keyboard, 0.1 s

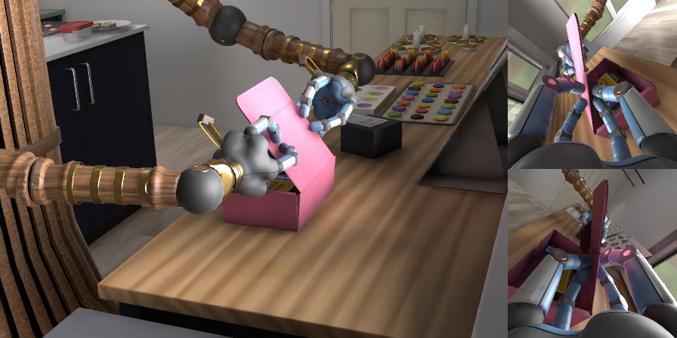R 21 453 1378, 47 4 88, 88 7 -47, 10, tips 0 -14 174, 18 1 171, 0 16 174, -13 -3 173. L 88 458 1545, -54 24 -80, -84 -7 54, 20, tips 0 13 177, 28 -4 173, 1 -27 176, -16 -2 176. Base. Camera 1411, -2 34 94, 100 5 0

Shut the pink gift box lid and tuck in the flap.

R> x10 thumb 0 -1 1 ring 0 0 -1 L> d1 r1 i2 e3 l1 z39 thumb 0 6 0 index 4 1 1 middle 0 -3 1 ring -4 0 1
